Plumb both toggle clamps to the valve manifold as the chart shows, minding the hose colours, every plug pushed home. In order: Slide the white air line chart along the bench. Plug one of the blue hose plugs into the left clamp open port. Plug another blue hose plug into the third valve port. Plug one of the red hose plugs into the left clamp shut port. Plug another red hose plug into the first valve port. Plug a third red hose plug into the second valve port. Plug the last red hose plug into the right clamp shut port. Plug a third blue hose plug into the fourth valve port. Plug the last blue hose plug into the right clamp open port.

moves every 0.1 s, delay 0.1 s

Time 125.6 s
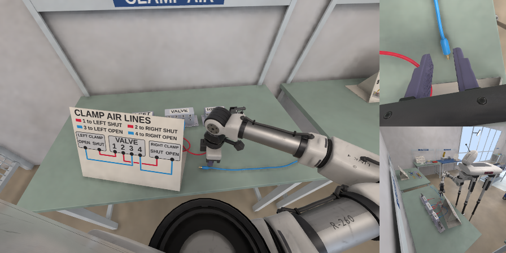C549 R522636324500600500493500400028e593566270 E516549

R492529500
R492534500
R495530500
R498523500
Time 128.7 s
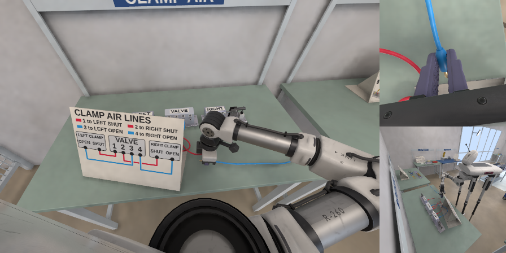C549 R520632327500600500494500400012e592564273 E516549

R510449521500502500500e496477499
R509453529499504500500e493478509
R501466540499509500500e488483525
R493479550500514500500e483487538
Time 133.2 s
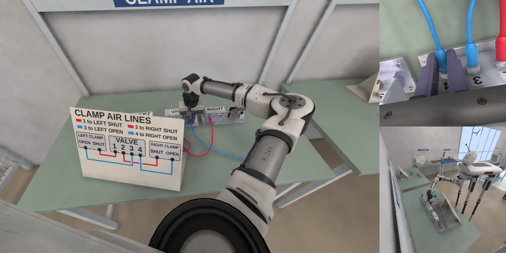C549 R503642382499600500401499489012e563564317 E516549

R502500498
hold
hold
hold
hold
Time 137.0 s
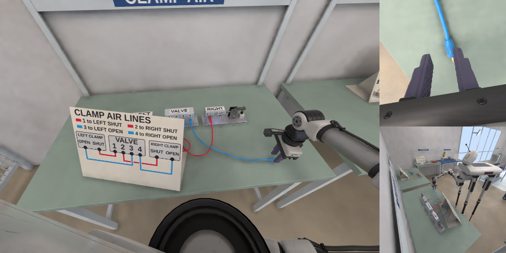C549 R594646331499600500506500600028e594560245 E516549

R504523505
R501517501
R500509500
hold
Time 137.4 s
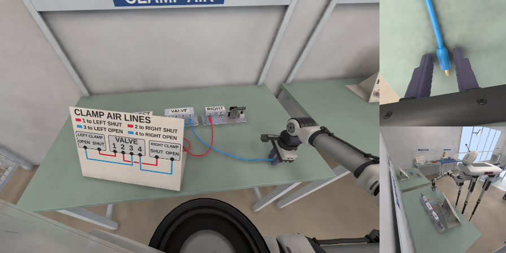C549 R595653332500600500503500600028e595564247 E516549

hold
hold
R500500500500500500472
hold
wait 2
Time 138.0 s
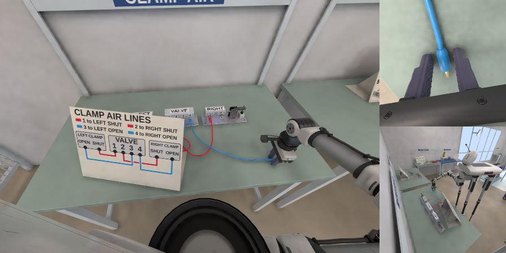C549 R596653332501600500503500600019e595564247 E516549

hold
hold
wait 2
R500489500
R500476500500499500500
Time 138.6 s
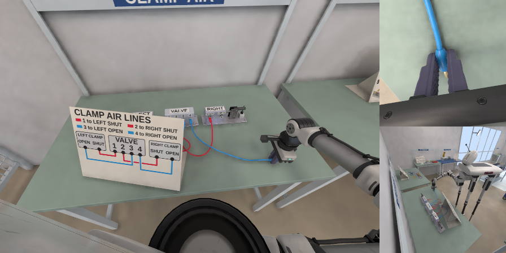C549 R595653332500600500503500600012e595563247 E516549

R497464503500496500500e497479499
R491459508500492500500e496477503
R481468516500484500500e497485512
R473482522499476501500e498495520
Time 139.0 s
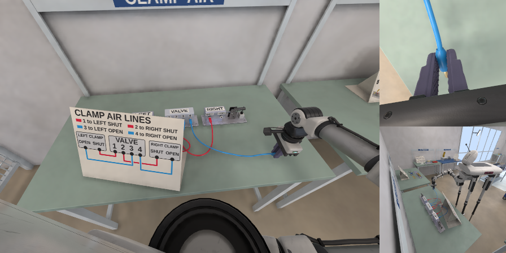C549 R591637336501600500489500599012e594556249 E516549

R471492526500473501500e499500526
R472496526500473500500
R472499526500473500500
R472501526500473500500
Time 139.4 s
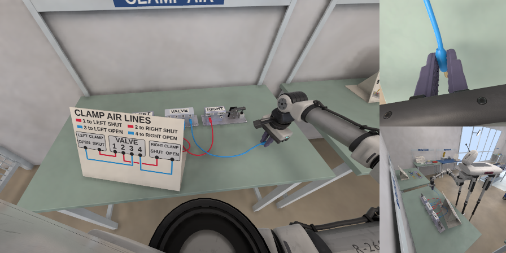C549 R580634346500600500454500589012e593557260 E516549

R471500526500473500500e495504529
R471500526501473500500e493503530
R471499525501473500500e493504529
R471499525500473500500e492505529
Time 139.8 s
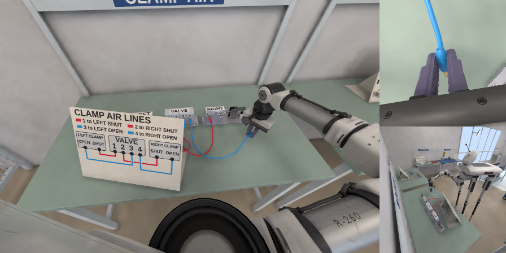C549 R568634358500600500422500563012e591558273 E516549

R471499525500473500500e490505531
R470500526500473500500e489506531
R470499526500473500500e487505531
R472501526500473500500e486506530
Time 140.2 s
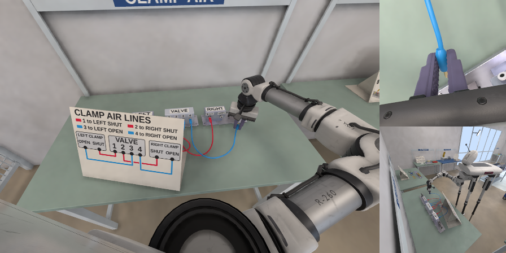C549 R555634369500600500403500526012e586562287 E516549

R475506525500476500500e486509528
R478512523501480500500e486511526
R486518517501487500500e490512518
R494518510500494500500e494510511
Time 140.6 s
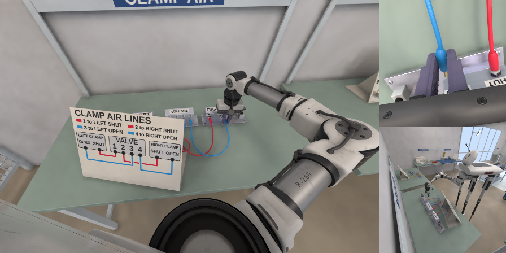C549 R545638379500600500400500492012e580566298 E516549

R499511504
hold
hold
hold
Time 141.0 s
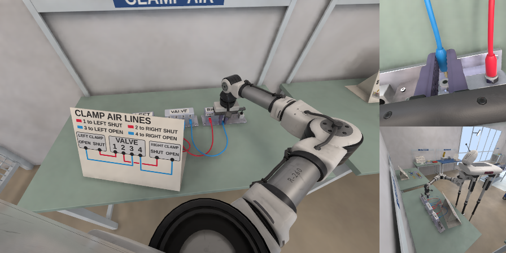C549 R544642381500600500401500489012e579568300 E516549

R502500501
R504500502
R503500504
R501500505
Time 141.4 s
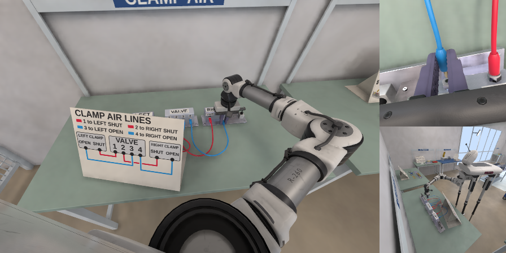C549 R545642382500600500401500490012e579568300 E516549

R500500507
R499500508
R499500509
R500500510
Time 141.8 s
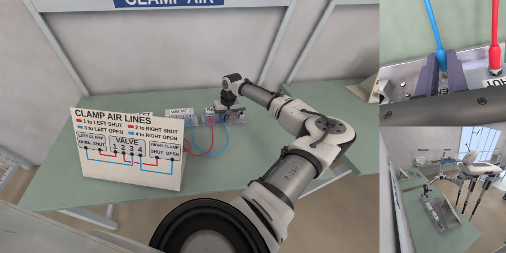C549 R545642385500600499401500489012e578569303 E516549

R500500511
R500500512
R500500511
R501500507
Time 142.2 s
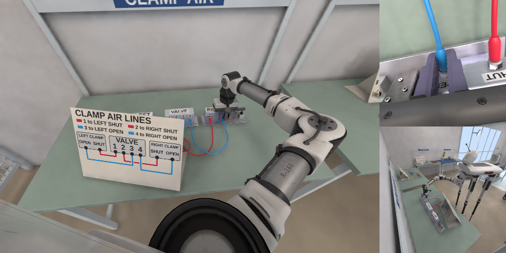C549 R545642387500600498401500489012e576570305 E516549

R501500502
R501500497
R501500496
R501500496
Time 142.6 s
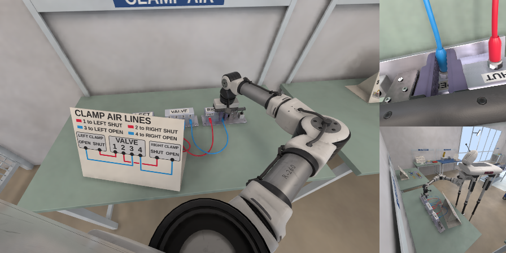C549 R545642386500600501401500490012e577569302 E516549

hold
hold
R501499496499500500516
hold
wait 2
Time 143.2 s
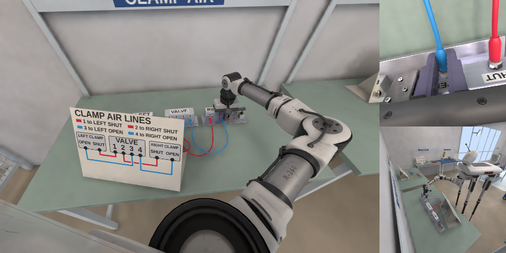C549 R545642386500600501401500489015e577570302 E516549

hold
R500500499
hold
hold
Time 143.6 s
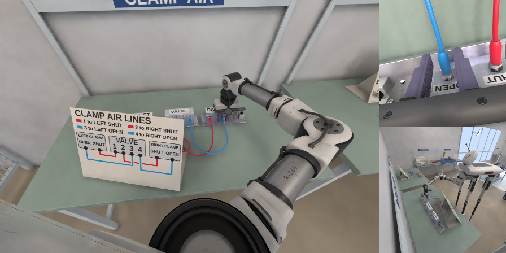C549 R545642386500600500401500489028e578569302 E516549

hold
R500491500500500500540e499492500
R501481500500500500540e500487498
R501471493500500500540e503483493
R501465485500500500540e507480486
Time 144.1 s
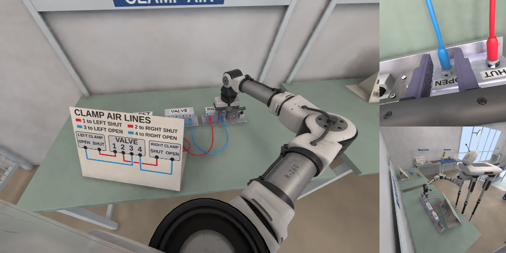C549 R545636385500600500401500489028e578564301 E516549

R502464478500500500540e510480480
R503465474500500500540e511479477
R504467474499500500540e509480477
R504469477499500500540e507483479
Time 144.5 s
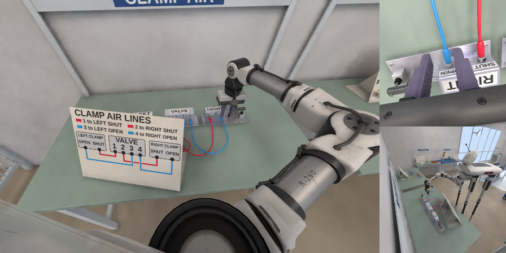C549 R546621375500600501401500490037e582555291 E516549

R503477483e505488483
R501484488e503491489
R500492494e502495494
hold
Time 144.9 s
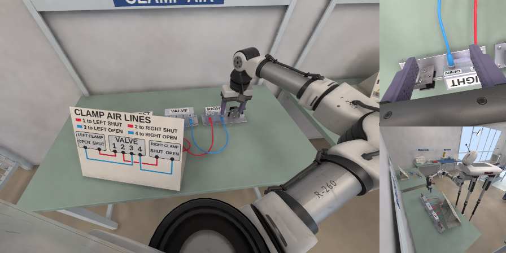C549 R547611368500600500401500489069e584551286 E516549

hold
hold
R500500500
hold
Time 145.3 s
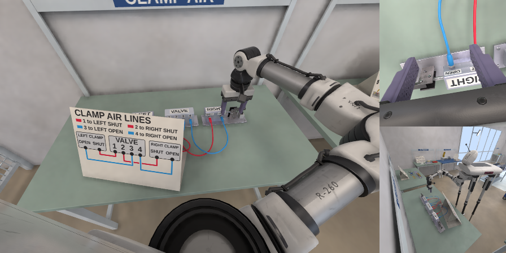C549 R547611368500600500401500489069e584551286 E516549

hold
hold
hold
hold
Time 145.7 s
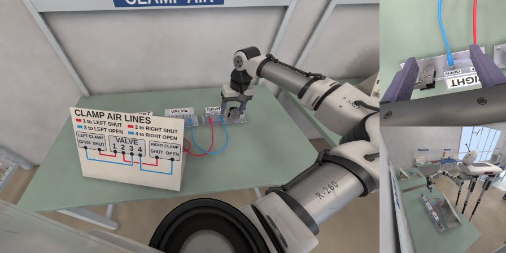C549 R547611368500600500401500489069e584551286 E516549

hold
hold
hold
hold
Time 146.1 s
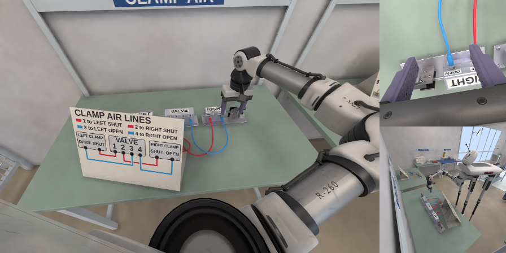C549 R547611368500600500401500489069e584551286 E516549

done
